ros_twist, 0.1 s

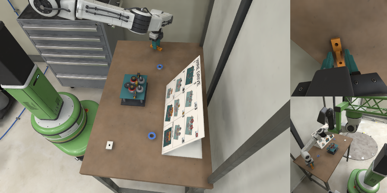R 733 335 27, 0 0 -100, -49 -87 0, 32. Base. Camera 781 -702 935, -9 55 -83, 100 7 -6

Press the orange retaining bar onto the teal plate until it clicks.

twist: {linear: {x: 0.000, y: 0.000, z: 0.000}, angular: {x: 0.00, y: 0.00, z: 0.00}}
gripper: {position: 0.032}
cmd_vel: {linear: {x: 0.000, y: 0.000}, angular: {z: 0.00}}
